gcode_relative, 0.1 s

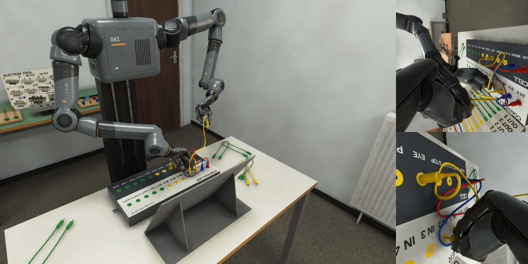R 381 102 91, 54 30 -79, -49 87 -1, 4, tips 17 32 124, 24 51 124, 6 55 125, -13 41 59. L 306 274 254, 70 -26 -67, 35 94 1, 1, tips 17 -36 123, 24 -50 123, 6 -57 125, -14 -42 57. Base. Camera 1104 -448 763, -68 57 -46, 63 77 2

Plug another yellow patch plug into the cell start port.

T1 G91 G1 X0.0 Y0.1 Z-0.9 A0.0 B0.0 C0.0 S0.0
T2 G91 G1 X0.0 Y0.0 Z0.0 A0.0 B0.0 C0.0 S0.0
